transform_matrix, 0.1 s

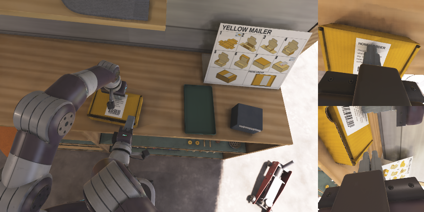R 448 -34 113, 93 -11 -35, 35 -4 94, 7. L 564 40 85, 7 -1 -100, -12 -99 0, 0. Base. Camera 226 -101 844, 37 -6 -93, 5 -100 8
right matrix: 0.116 0.348 0.930 0.448 0.993 -0.039 -0.110 -0.034 -0.002 0.937 -0.351 0.113; gripper: 0.007
left matrix: 0.991 -0.116 0.067 0.564 -0.116 -0.993 -0.008 0.040 0.068 0.000 -0.998 0.085; gripper: 0.000
base: 0.000 0.000 0.000

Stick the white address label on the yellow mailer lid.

right matrix: 0.124 0.415 0.901 0.444 0.992 -0.048 -0.114 -0.087 -0.004 0.909 -0.417 0.129; gripper: 0.009
left matrix: 0.991 -0.116 0.069 0.536 -0.116 -0.993 -0.008 0.043 0.069 0.000 -0.998 0.083
